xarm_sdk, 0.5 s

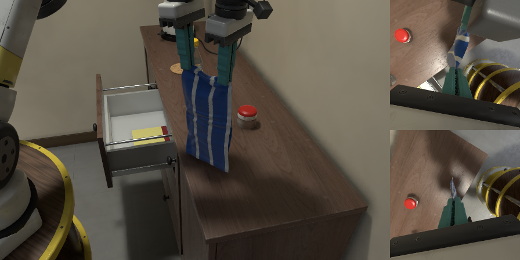R 534 -396 518, -1 3 -100, -100 7 1, 4. L 544 -290 525, -5 -13 -99, -100 5 5, 4. Camera -87 -698 884, 68 42 -60, 52 -85 0
right.set_servo_cartesian([534.3, -395.9, 518.2, 179.3, 1.4, -94.3])
right.set_gripper_position(27)
left.set_servo_cartesian([543.9, -290.2, 524.7, 177.2, -7.6, -92.4])
left.set_gripper_position(31)

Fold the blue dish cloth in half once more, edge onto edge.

right.set_servo_cartesian([566.0, -397.2, 492.3, 179.3, 1.3, -94.3])
right.set_gripper_position(43)
left.set_servo_cartesian([574.5, -291.6, 504.0, 177.9, -7.6, -92.5])
left.set_gripper_position(49)
